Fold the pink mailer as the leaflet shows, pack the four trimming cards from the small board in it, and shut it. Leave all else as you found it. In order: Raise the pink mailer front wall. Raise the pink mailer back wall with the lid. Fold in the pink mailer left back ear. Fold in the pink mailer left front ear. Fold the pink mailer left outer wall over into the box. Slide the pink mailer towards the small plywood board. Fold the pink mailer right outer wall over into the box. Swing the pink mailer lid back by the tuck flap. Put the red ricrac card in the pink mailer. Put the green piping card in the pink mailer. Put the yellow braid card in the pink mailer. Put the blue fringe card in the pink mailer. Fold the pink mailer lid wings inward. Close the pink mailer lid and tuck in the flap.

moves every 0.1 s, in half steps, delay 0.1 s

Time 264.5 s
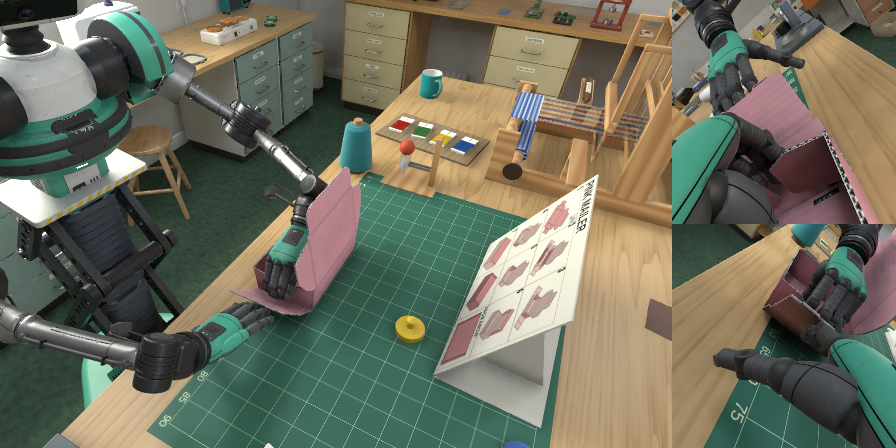C540 R453676368508598517544481588096t571517614i522631606m505634609r486637603l466623585e363625360 L473677409488596473540530587066t515514622i521433625m504432625r488433622l473412609e445635511

Rt458463489m499497499r501496501l502502498
Rt483485491m500496499
Rt496495494
Rt497498497m500499499
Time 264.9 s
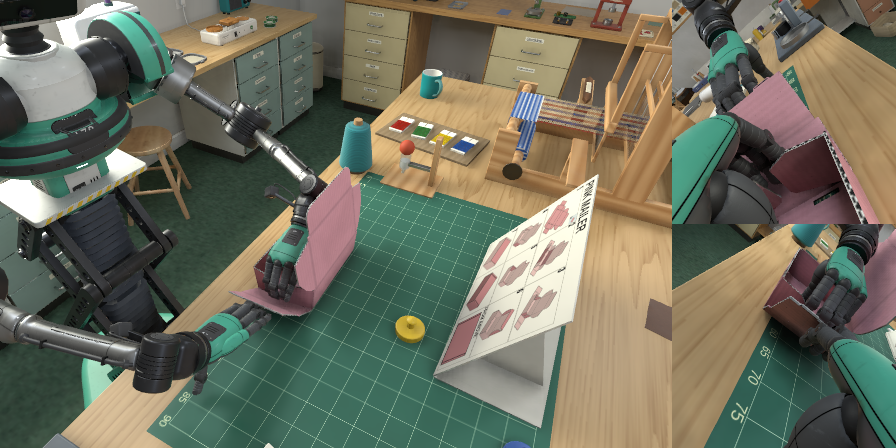C540 R453676368508598517544481588096t517465609i521629607m504629609r487631605l469625583e363625360 L473677409488596473540530587066t515514622i521433625m504432625r488433622l473412609e445635511

Rt499500499 L500498500t500498501m500501500l500501500
R500500500m500501499 L500486500t500493502l500507500
R500502500m500502499 L500470502t500490502l499509500
R500504500498500500500 L500450502t500491502
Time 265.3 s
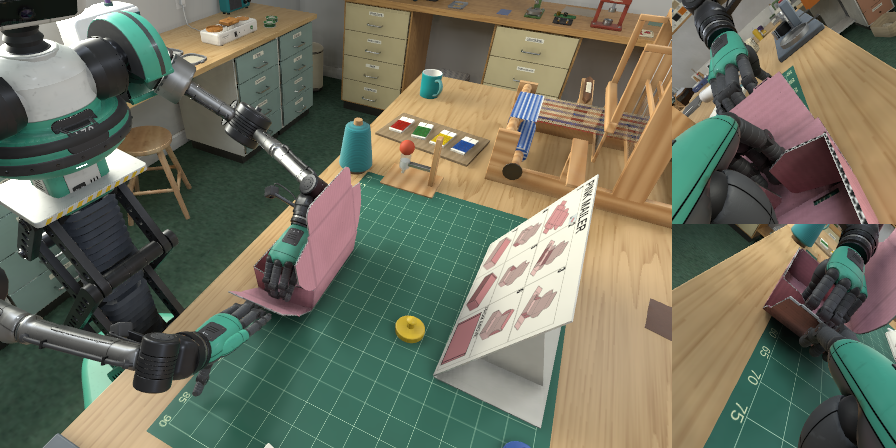C540 R453676368508598517544481588096t515464606i521629607m504628608r487630605l469625583e363625360 L473676409488596473540530587064t515512623i521433625m504433625r488433622l473415610e446635511

R498506502m500502500 L503438506t500491501l500508499
R498508502498500500500 L507436513502502500500t500489500l500510499
R500508500m500501501 L512444525504502498500t500488500
R500506500 L520462540506502497500t500488500
